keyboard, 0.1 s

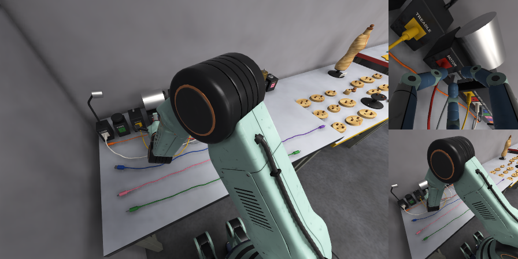R -175 510 507, -25 33 91, 78 -49 39, 25, tips 0 -19 147, 20 11 147, -17 9 147. Base. Camera 593, 0 75 67, 100 0 0

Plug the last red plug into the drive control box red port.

> d2 r4 s1 k2 e3 x1
